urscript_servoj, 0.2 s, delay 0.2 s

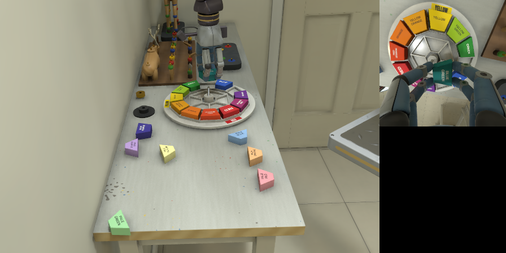R joints -8 53 90 0 37 28, 831 85 96, 0 0 -100, 93 -35 0, 33, tips 19 -25 146, 18 24 146, -18 24 146, -18 -25 146. Torso joints 520. Base. Camera 14 685 550, 71 -45 -54, -56 -83 -5
servoj([-0.1366, 0.9233, 1.5765, 0.0021, 0.6438, 0.4974])
rq_move(188)
set_thumb([0.019, -0.025, 0.146])
set_index([0.018, 0.024, 0.146])
set_middle([-0.018, 0.024, 0.146])
set_ring([-0.018, -0.025, 0.146])
set_torso([0.520])
set_base([0.000, 0.000, 0.0000])

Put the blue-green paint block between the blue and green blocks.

servoj([-0.0811, 1.0336, 1.3673, -0.0036, 0.7397, 0.6574])
rq_move(217)
set_thumb([0.019, -0.018, 0.144])
set_index([0.018, 0.013, 0.143])
set_middle([-0.018, 0.015, 0.143])
set_ring([-0.018, -0.014, 0.143])
set_base([0.000, 0.000, -0.0001])
